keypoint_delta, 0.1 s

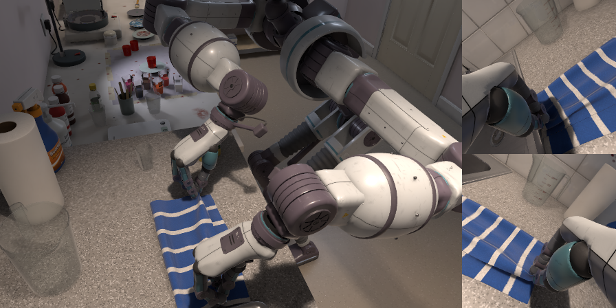R -78 640 663, -4 100 -7, -93 -6 -36, 0, tips 18 52 153, 30 64 155, 5 58 153. L -11 639 403, -1 100 0, 97 1 24, 0, tips 18 -56 152, 31 -59 154, 5 -63 154. Camera 832, 1 63 78, 100 -1 0

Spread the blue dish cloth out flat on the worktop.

R501492500500500500500500500t507534484i498476490m502491495 L501492500500500500500500500t508469485i497520490m502510495
